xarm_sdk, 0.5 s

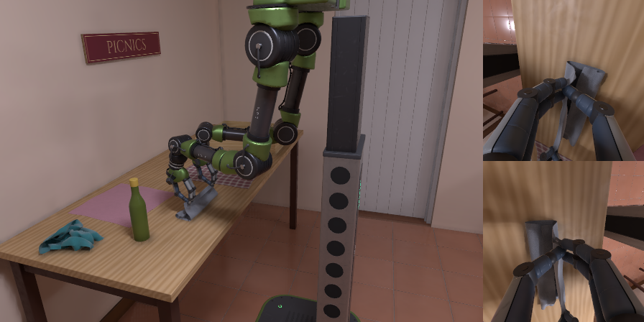R 466 -94 81, -35 0 -94, -94 -1 35, 0, tips 0 -5 145, 12 4 147, -12 4 147. L 475 97 80, -35 0 -94, 94 0 -35, 0, tips 0 7 146, 12 -3 147, -12 -3 147. Base. Camera -222 1261 726, 35 -87 -34, -93 -36 -3
right.set_servo_cartesian([465.9, -94.2, 80.9, 159.4, -0.1, -89.5])
right.set_gripper_position(0)
right.move_thumb(0.0, -5.4, 145.0)
right.move_index(11.5, 4.4, 146.7)
right.move_middle(-11.5, 3.7, 146.5)
left.set_servo_cartesian([475.1, 96.7, 80.5, -159.5, 0.0, 90.2])
left.set_gripper_position(0)
left.move_thumb(0.0, 6.9, 145.7)
left.move_index(11.5, -2.9, 146.7)
left.move_middle(-11.5, -3.5, 146.9)
base.move(0.0, 0.0, 0.0)

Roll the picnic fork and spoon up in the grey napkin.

right.set_servo_cartesian([486.0, -94.7, 75.3, 154.7, -0.1, -89.5])
right.move_thumb(0.0, 9.3, 137.8)
right.move_index(11.5, -7.4, 141.4)
right.move_middle(-11.5, -7.4, 141.3)
left.set_servo_cartesian([504.6, 94.6, 74.5, -154.7, -0.1, 90.3])
left.set_gripper_position(4)
left.move_thumb(0.0, -8.9, 137.8)
left.move_index(11.5, 9.4, 140.9)
left.move_middle(-11.5, 8.9, 141.1)
base.move(-0.1, 0.0, 0.0)
